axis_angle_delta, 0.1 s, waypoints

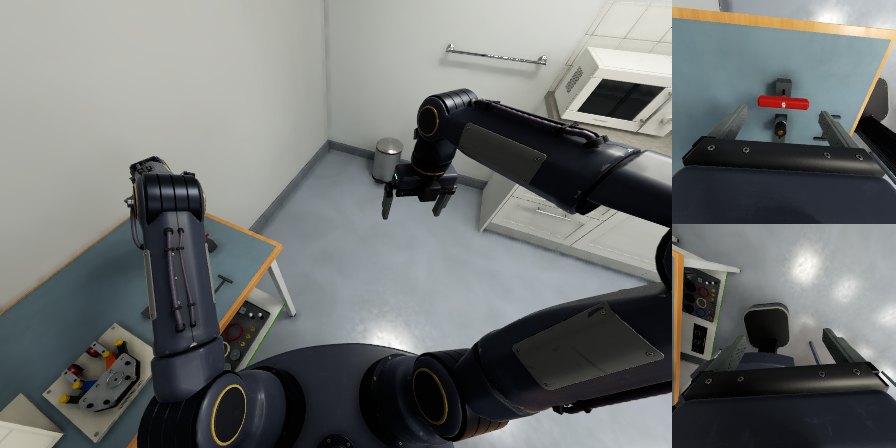R 394 -207 370, 0 0 -100, 0 -100 0, 110. L 579 439 152, 0 0 -100, -50 -87 0, 104. Base. Camera 49 -6 774, 62 -5 -78, -8 -100 0

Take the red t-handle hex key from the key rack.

right position: 0.0 0.0 0.0; rotation: 0.36 -0.92 0.15 0.1
left position: 0.6 0.0 -0.8; rotation: 0.06 -0.99 0.11 0.2
base: 0.0 -0.1 0.1
